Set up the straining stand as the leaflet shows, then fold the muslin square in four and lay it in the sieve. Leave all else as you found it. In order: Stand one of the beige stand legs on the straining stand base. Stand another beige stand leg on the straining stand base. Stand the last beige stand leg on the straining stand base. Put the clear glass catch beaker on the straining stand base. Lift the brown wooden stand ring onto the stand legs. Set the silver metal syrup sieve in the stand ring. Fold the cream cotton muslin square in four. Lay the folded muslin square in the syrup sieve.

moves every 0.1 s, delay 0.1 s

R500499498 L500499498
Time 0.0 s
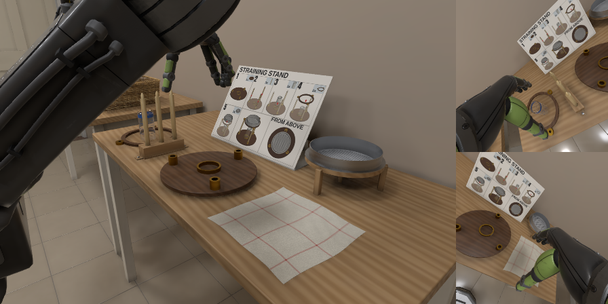C522 R484525397500600500582500557096t515488623i521606624m504606625r487607622l472604602e489491311 L419527499500600500418500443096t515512623i521394624m504394625r487393622l472396602e358540479

hold
Li501500500r500511501l500502501
L500498499i502500500m501500500r500542494l502524507
Li502500500m502500500r502563467l506554496
Lr503549448l507560467
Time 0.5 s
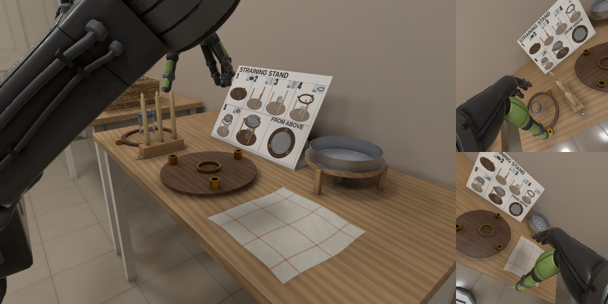C522 R484525397500600500582500557096t515488623i521606624m504606625r487607622l472604602e489491311 L419527499500600500418500443096t515512623i523395624m505394625r487426619l473413608e358540480

Ll505536455
Ll501509467
Lr500500496l500499486
Lt500499500i500501500m500501500r500499495l500499495
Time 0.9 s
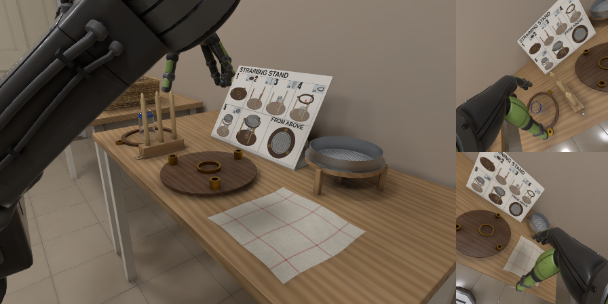C522 R484525397500600500582500557096t515488623i521606624m504606625r487607622l472604602e489491311 L419526499500600500418500443096t515512623i523394624m506394625r490461570l479462564e358540479

L501499498500502500500t500488501i500515501m500512500l500499497
L504500499500504500500t500488501e499499500
L509500499500507500500t500486501i501512500m500512500e499497499
Re499500500 L513501499500510500500t500488500i501511500m500512500e499495500
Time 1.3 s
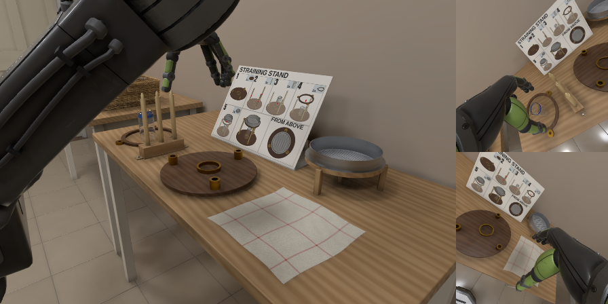C522 R484524397500600500582500557096t515488623i521606624m504606625r487607622l472604602e489491311 L420527499500600500416500446079t515501624i523409625m506405625r490460566l478461560e359540480

L516501499501513500500t500487500i500512500m500512500e502495500
L517501499501514499500t500487500i500511500m500512500e503494500
L518501499500515499500t500496500i500505500m500505500e504494500
L518502499500515500500t500497500i500503500m500505500
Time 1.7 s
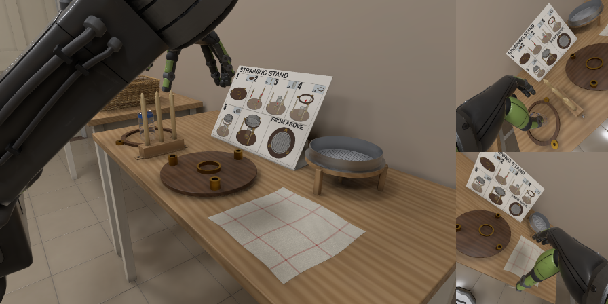C522 R484525397500600500582500557096t515488623i521606624m504606625r487607622l472604602e489490311 L427528499500600500407500463049t515485625i524423625m506420625r490460566l478461560e359538480

L518501499500516500500t500498500m500504500
L519502499500516500500t500496499i500503499m500503499
L519502499500515499500t501485498i499508499m500507498r500500498l501500498
L518501499500515499500t500496500i500502500m500502500r500500499l501500500
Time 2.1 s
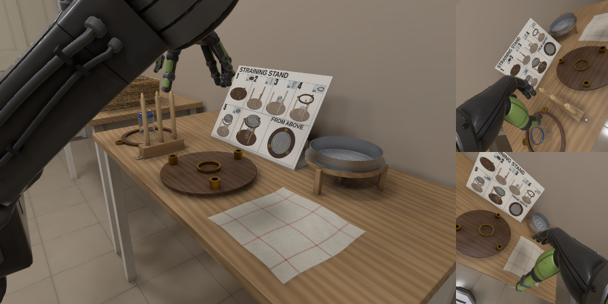C522 R484525397500600500582500557096t515488623i521606624m504606625r487607622l472604602e489491311 L436529499500600500401500486042t515482624i524426625m506424625r490460566l478461560e366537480

R499499499 L517501499500515500500t500503501i500497501m501499501r500500501
L517501499501515500500l500500501
L515502499501515500500m500498500
L512501498500515500500
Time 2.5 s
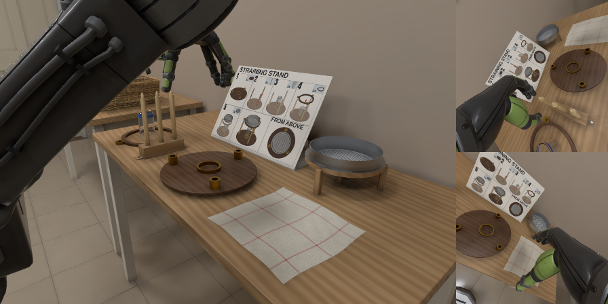C522 R484525397500600500582500557096t515488623i521606624m504606625r487607622l472604602e489490311 L442530499500600500400500506040t515480625i524425626m507425625r490460566l479461559e374535479

L513504498500512500500
L516509498501508500500
L515514498501505500500
L511518499
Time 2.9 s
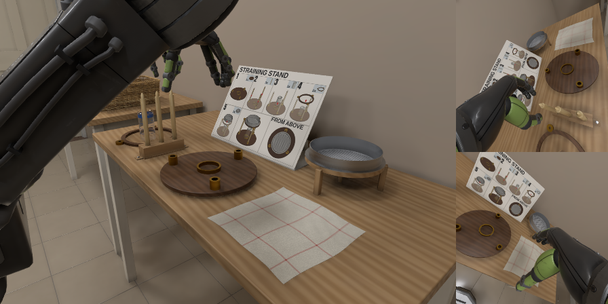C522 R484525397500600500582500557096t515488623i521606624m504606625r487607622l472604602e489490311 L449534499500600500403499525042t515482625i524425626m506424625r490460566l479461560e381534478

L507517499
L503512499
L501506498e496503501
hold
